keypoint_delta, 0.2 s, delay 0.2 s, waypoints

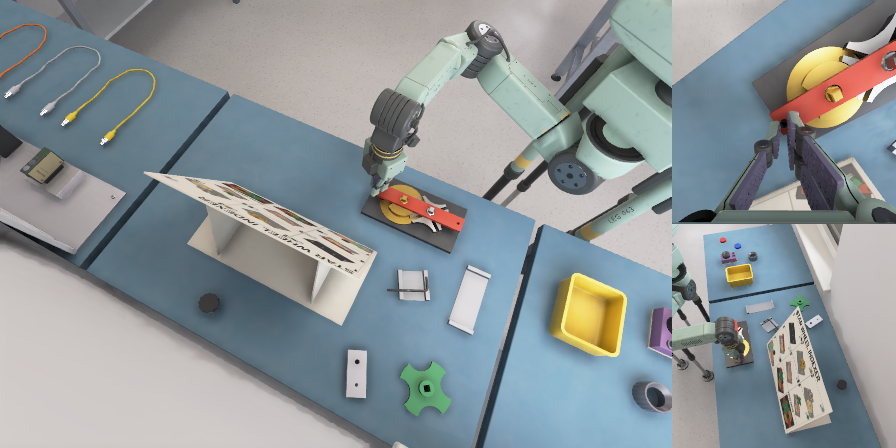R 113 713 418, 0 100 -1, 53 -1 -85, 8. Base. Camera 776, 2 92 40, 100 -2 0

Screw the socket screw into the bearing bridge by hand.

R499501503513500500488500500 B500500500
